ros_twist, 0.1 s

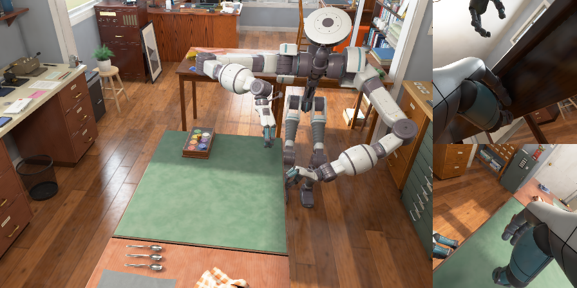R 710 -270 964, 6 1 -100, 97 23 6, 59, tips 21 18 153, 30 98 154, 6 98 155. L 727 -161 712, 43 -72 -54, -28 46 -84, 11, tips 21 -43 153, 30 -73 155, 6 -74 155. Base. Camera 2113 -292 1849, -83 -13 -55, -16 99 0

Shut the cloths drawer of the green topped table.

right_twist: {linear: {x: 0.000, y: 0.000, z: 0.000}, angular: {x: 0.00, y: 0.00, z: 0.00}}
right_gripper: {position: 0.059}
right_thumb: {thumb_x: 0.000, thumb_y: 0.000, thumb_z: 0.000}
right_index: {index_x: 0.000, index_y: 0.000, index_z: 0.000}
right_middle: {middle_x: 0.000, middle_y: 0.000, middle_z: 0.000}
left_twist: {linear: {x: 0.000, y: -0.008, z: 0.001}, angular: {x: 0.00, y: 0.00, z: 0.00}}
left_gripper: {position: 0.012}
left_thumb: {thumb_x: 0.000, thumb_y: 0.000, thumb_z: 0.000}
left_index: {index_x: 0.000, index_y: 0.000, index_z: 0.000}
left_middle: {middle_x: 0.000, middle_y: 0.000, middle_z: 0.000}
cmd_vel: {linear: {x: 0.000, y: 0.000}, angular: {z: 0.00}}
